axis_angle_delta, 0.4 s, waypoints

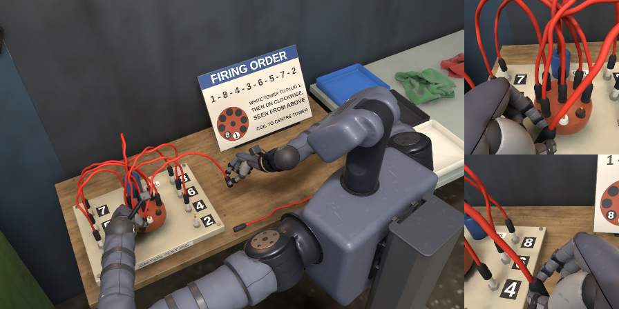R 497 25 161, 21 66 -72, 96 -29 0, 4, tips 15 35 124, 15 62 125, 7 45 62, -10 43 56, -22 42 51. L 520 328 181, 8 -50 -86, -99 -15 0, 5, tips 15 -32 124, 16 -59 126, 7 -45 62, -10 -43 55, -22 -43 50. Base. Camera -308 571 1218, 59 -41 -70, -62 -78 -6

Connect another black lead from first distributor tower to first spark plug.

right position: 1.8 10.4 1.4; rotation: 0.65 -0.26 -0.72 9.8; gripper: 0.0; thumb: 0.2 2.1 -0.8; index: 0.4 -2.2 -0.9; middle: 0.0 0.0 0.0; ring: 0.0 -0.1 0.0; little: 0.1 -0.1 0.0
left position: 2.4 6.0 0.8; rotation: -0.91 -0.20 0.36 11.6; gripper: 0.0; thumb: 0.3 -2.0 -0.7; index: 0.4 2.2 -0.9; middle: 0.0 -0.1 -0.1; ring: 0.0 0.0 0.0; little: 0.1 0.0 0.0
base: 0.0 0.0 0.0
